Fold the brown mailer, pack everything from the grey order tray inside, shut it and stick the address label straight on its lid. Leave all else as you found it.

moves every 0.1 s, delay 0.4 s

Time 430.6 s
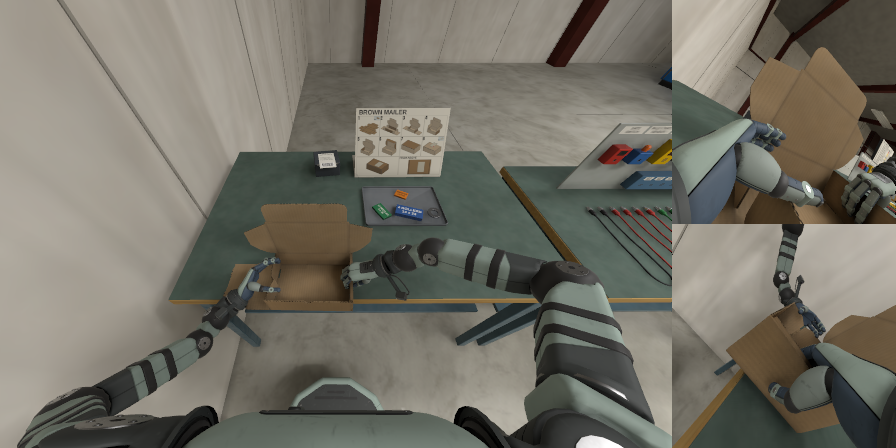C550 R514663328478597506402478501008t514533602i522554605m505554605r490555602e601592292 L459650330599493513514527405076t517506605i518416605m503417605r490416602e393622248 E500550

Rt499492502i497501501m499500501
Rt499492502i497501501m499500501
Rt499494502i497501501r499501500 Lt490505498
Rt500496501m499501501
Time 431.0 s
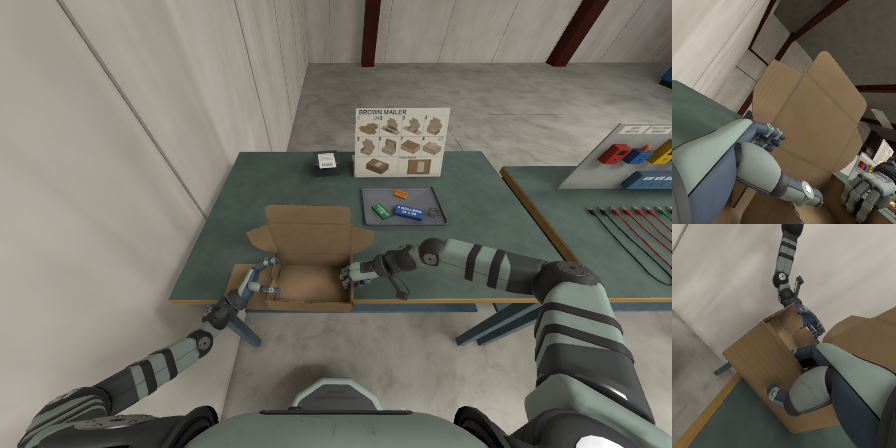C550 R514663328478597506403478501015t514530602i523557604m505558604r490559602e601592292 L458650330599493513514527405076t516505605i518416605m503417605r490415602e393622248 E500550

Lr496502500
Lt491504498
Rt500499500
R500499499 Lt491503498r496501500
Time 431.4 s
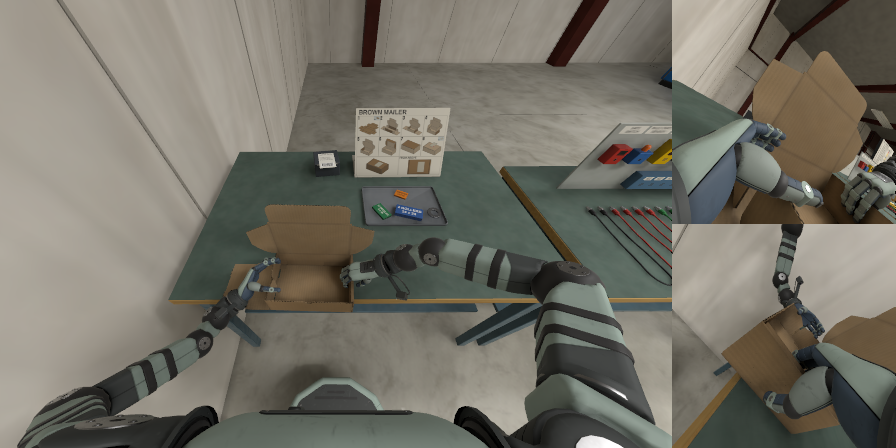C550 R514663328478597506403478501024t513521604i519559605m504558605r490559602e601592292 L459650330599493513514527405077t516506605i518416605m503417605r490416603e393622248 E500550

hold
hold
R500500500
Lt491506497r496500499
hold
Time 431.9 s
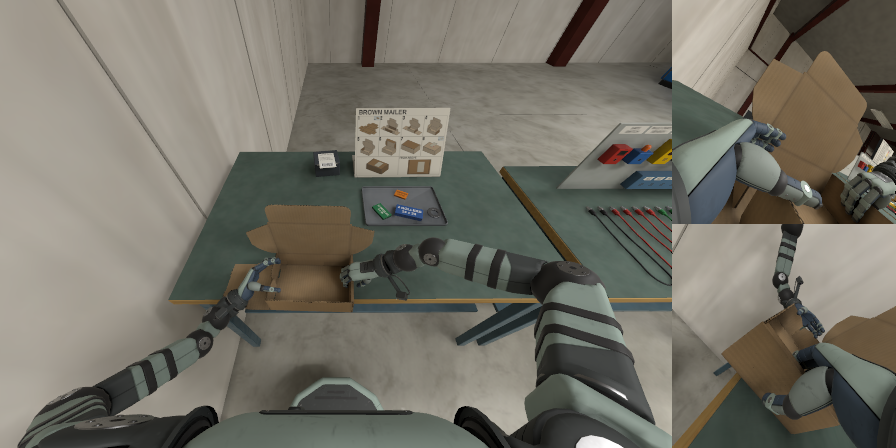C550 R514662328478597506403478501027t513520604i518559605m503559605r489560602e601592292 L459651330599493513514527405076t515506605i518416605m503417605r490417602e393622248 E500550

R499502499 Lt491507497
R498504499 Lt491508497
R497504500 Lt491509497
R496504500 Lr496499501
R496504499 Lt492509496
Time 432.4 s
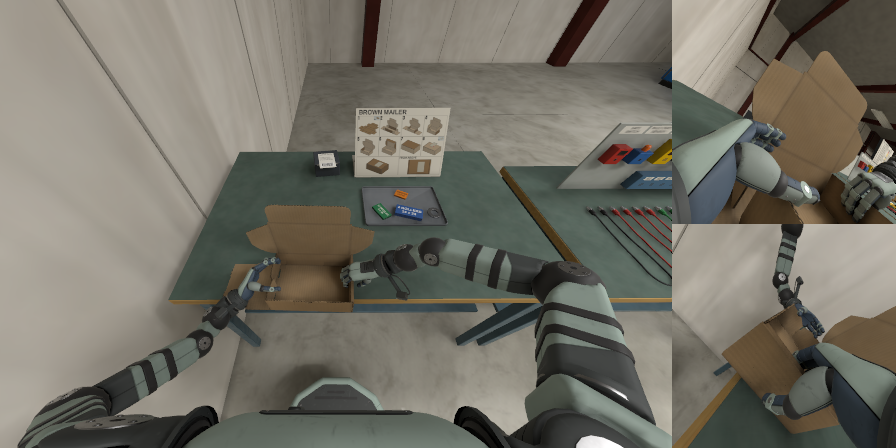C550 R514663328478597506403478501027t513520604i518559605m503559605r489560602e601592291 L459650330599493513514527405073t514502605i518416605m503417605r489417602e393622248 E500550

R497504500e497506500 Lr496499501
hold
Lt492508497
hold
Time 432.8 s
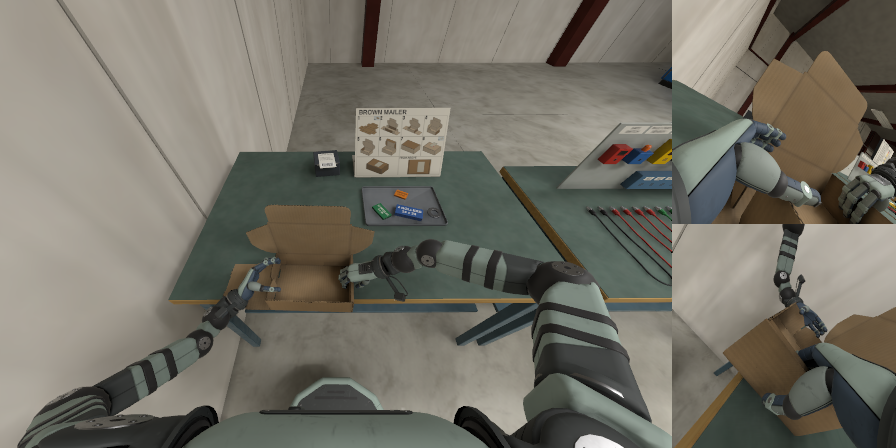C550 R513665328478597506403478501027t513520604i518559605m503559605r489560602e600593292 L459650330599493513514527405075t515505605i518416605m503417605r489416602e393622248 E500550

Lt492508497
Lt492507497
Rt500503500i500497500m500497500r500498500 Lt493506497
R500500499t500505500i500495500m500495500r500496500
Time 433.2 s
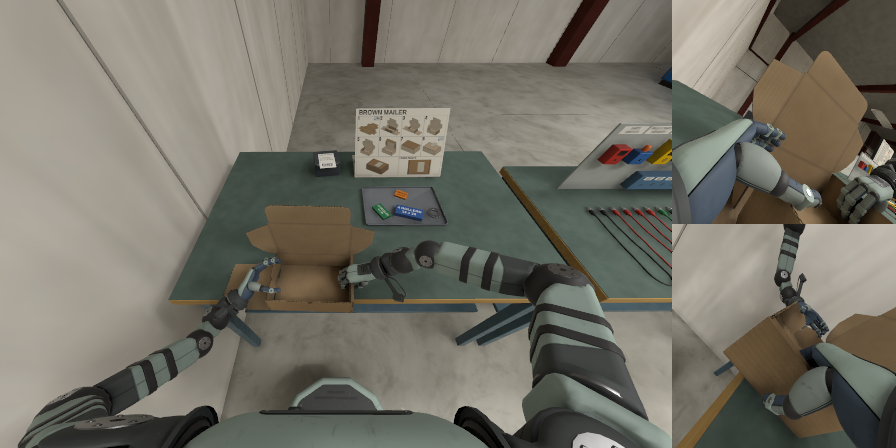C550 R513666328478597506403478501027t513520604i518559605m503559605r489560602e599595292 L458651330599493513514527405077t515506604i518416605m503417605r489416602e393622248 E500550

Ri500495500m500495500 Lt493505497r496500499
Rt500504500i500495500m500495500r500496500 Lt497505498
Rt500504500i500495500m500495500r500496500 Lt495503498
Ri500495500m500495500r500496500 Lt499503499r496500500
Rt500504500i500494500m500495500r500496500 Lt495502499
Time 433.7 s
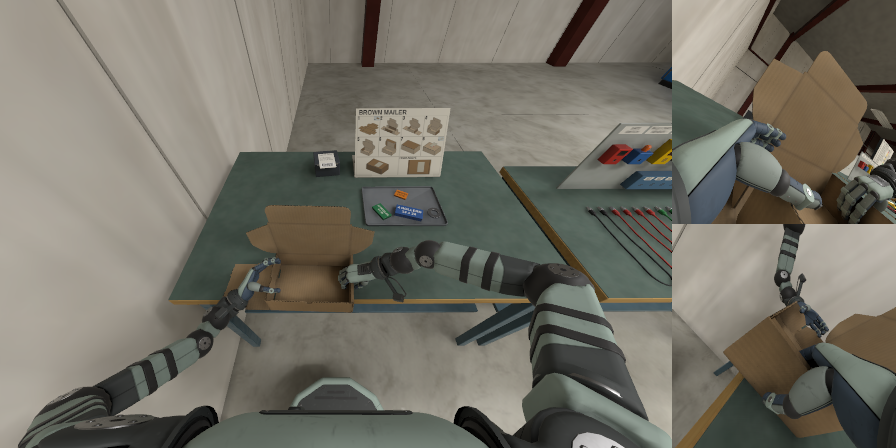C550 R513666328478597506403478501023t513522604i518557605m503557605r489558602e599595292 L458651330599493513514527405077t514507604i518416605m503417605r490416602e393622248 E500550

Rt499500500i500494500m500495500r500496500
Ri500494500m500495500r500496500 Lt494502499
Ri500498500m500494500r500496500 Lt497502499r495501501
Rt501515496i499492497m501497498r500494500
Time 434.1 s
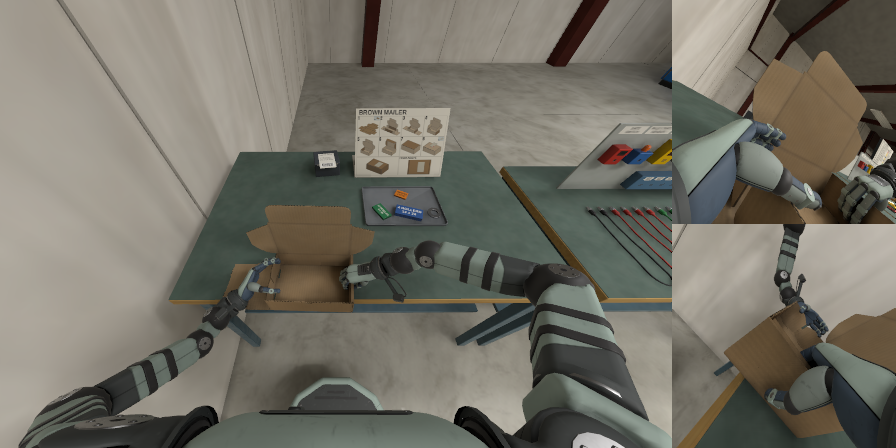C550 R513666328478597506403478501012t513526604i518551606m503551605r489553602e599595292 L458651330599493512514528405077t514507603i518416605m503417605r490415601e393623248 E500550

Rt503529487i498485492m501494495r500493500 Lt493502499r495502501
Rt506539477i498479488m501491493
Rt506537478r501493497
Rt506536479i501478488m500489494r502491496 Lt492503499
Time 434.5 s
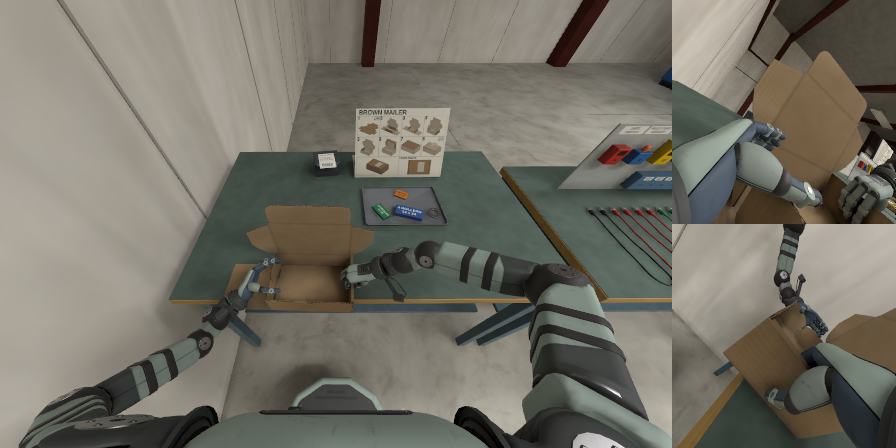C550 R513666328478597506403478501008t513526605i518546606m503546606r489549602e599595292 L459651330599493512514528405076t516505604i518416605m503417605r490415602e393623248 E500550

Lr496502500
R500499500 Lt492503499
R501499500500501500500m503490495
hold
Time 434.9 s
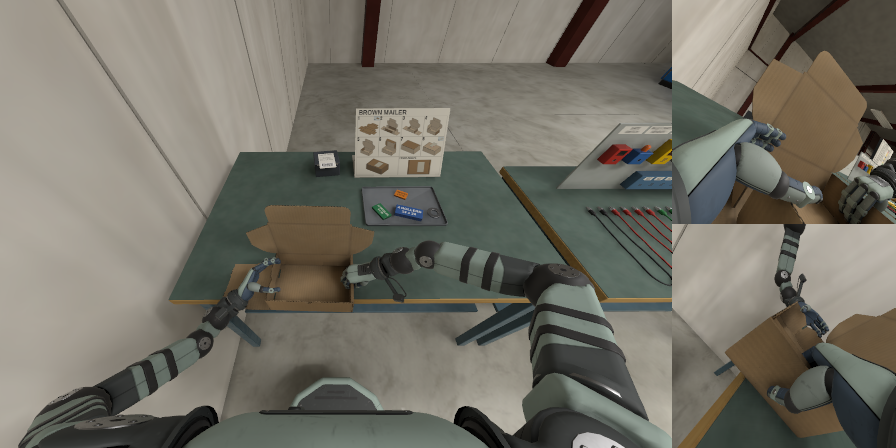C550 R513666328478597506403478501003t513530604i517546605m504546605r488546603e599595292 L458651330599493513514527405074t518504604i518416605m503417605r489415602e393623248 E500550

hold
R501500500
hold
R502499500
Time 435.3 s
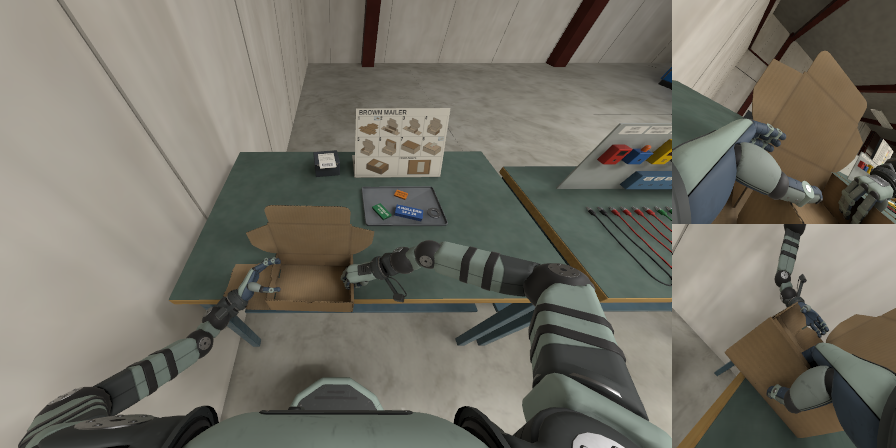C550 R513666328478597506402478501003t513530604i517545605m501546605r489546603e599594292 L459651330599493512514527405074t517504605i518416605m503417605r489416602e393623248 E500550

R503497500 Lt492503498
R503496500 Lt492504498
R504495500t505534480r502490495 Lr496500501
R505495500
R505495500
